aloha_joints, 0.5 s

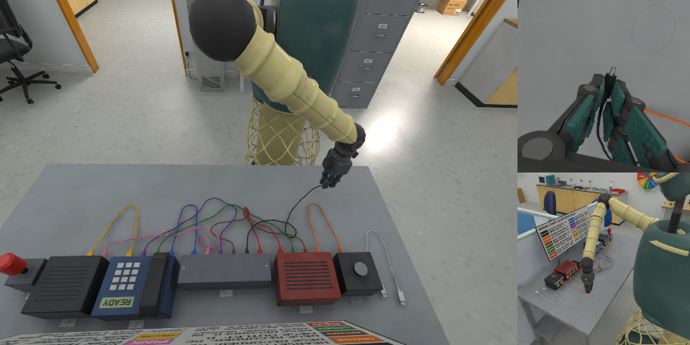R joints 111 9 52 122 -89 -50 6, 493 92 906, -1 0 -100, 99 17 -1, 11. Torso joints 735. Base. Camera 1024 -234 1593, -64 7 -77, 3 100 6
[1.931, 0.153, 0.903, 2.135, -1.553, -0.873, 0.109, 0.10, 0.735, 0.000, 0.000, 0.000]

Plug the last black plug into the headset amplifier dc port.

[1.947, 0.148, 0.929, 2.060, -1.466, -0.896, 0.396, 0.00, 0.736, 0.000, 0.000, 0.000]
